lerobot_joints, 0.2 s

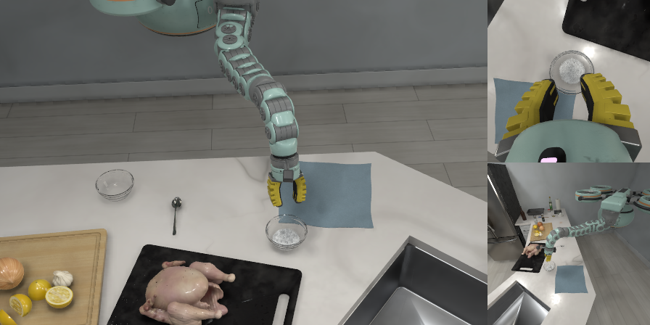R joints 58 28 -17 5 -5 -29 8, 708 -310 164, 25 -17 -95, -56 -83 0, 32. Torso joints 717. Camera 1414 -1152 1279, -53 52 -67, 72 69 -3
{"j1.pos": 57.9, "j2.pos": 28.4, "j3.pos": -16.6, "j4.pos": 4.9, "j5.pos": -5.3, "j6.pos": -29.4, "j7.pos": 7.9, "grip.pos": 37, "t1.pos": 716.9}

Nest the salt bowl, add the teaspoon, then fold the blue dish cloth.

{"j1.pos": 57.9, "j2.pos": 28.4, "j3.pos": -16.6, "j4.pos": 5.1, "j5.pos": -5.3, "j6.pos": -29.5, "j7.pos": 7.8, "grip.pos": 35, "t1.pos": 691.9}
